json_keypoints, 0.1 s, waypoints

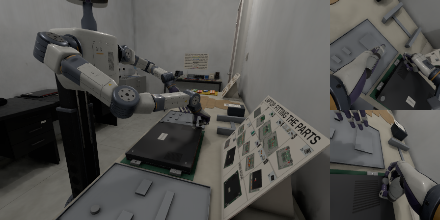R 599 157 17, 1 2 -100, 49 87 2, 14, tips 16 27 107, 20 67 108, 6 45 69, -10 41 62, -21 41 56. L 465 256 110, 30 -81 -50, -54 -58 61, 30, tips 56 -104 74, 27 -143 97, 4 -154 102, -18 -145 97, -40 -123 85. Base. Camera 688 -690 380, -31 90 -30, 94 33 3
{"right": {"points": [597.9, 154.0, 137.0, 590.5, 141.9, 16.6, 607.1, 171.5, 17.4], "thumb": [15.6, 27.0, 106.9], "index": [20.5, 67.2, 108.1], "middle": [6.5, 44.7, 69.5], "ring": [-9.8, 41.0, 62.2], "little": [-21.3, 40.9, 55.8]}, "left": {"points": [429.7, 353.7, 170.8, 452.2, 242.0, 125.6, 478.7, 270.7, 95.2], "thumb": [55.9, -104.0, 74.1], "index": [26.8, -143.4, 97.1], "middle": [4.3, -153.7, 101.7], "ring": [-17.7, -145.0, 97.4], "little": [-39.7, -122.9, 85.3]}, "base": [0.0, 0.0, 0.000]}

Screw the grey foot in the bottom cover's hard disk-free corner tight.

{"right": {"points": [598.0, 153.8, 138.0, 591.7, 143.4, 17.6, 606.3, 169.5, 18.3], "thumb": [3.6, 30.0, 106.9], "index": [31.5, 63.2, 108.1], "middle": [6.5, 44.7, 68.7], "ring": [-9.8, 41.0, 62.3], "little": [-20.9, 40.9, 54.9]}, "left": {"points": [429.1, 353.2, 171.2, 452.4, 242.1, 125.3, 478.5, 270.7, 95.5], "thumb": [57.7, -103.4, 73.1], "index": [26.6, -142.4, 97.9], "middle": [4.3, -152.8, 102.6], "ring": [-17.6, -143.8, 98.7], "little": [-39.7, -122.5, 85.3]}, "base": [0.0, 0.2, 0.000]}
